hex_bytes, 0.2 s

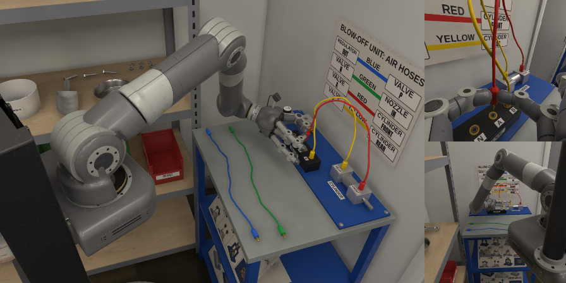R 319 755 941, 90 18 -41, -42 0 -91, 6, tips 0 -17 158, 30 107 170, 0 12 160, -30 107 170. Base. Camera 870, 1 64 77, 100 -1 0

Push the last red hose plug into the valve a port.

7E780C85E800800800FFF80080E8018007DB80B8007F37F48007E6809800800800
